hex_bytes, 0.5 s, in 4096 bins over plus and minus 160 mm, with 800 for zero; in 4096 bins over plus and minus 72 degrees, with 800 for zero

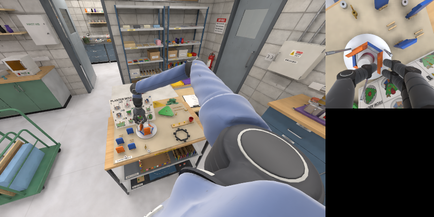R -211 769 696, -4 100 0, -97 -4 24, 12, tips 0 -18 177, 15 17 178, -15 16 178. Base. Camera 1760, 0 65 76, 100 0 0

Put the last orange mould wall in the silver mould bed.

A618D05ED80B800621E8D800800800800800800800800800800800800
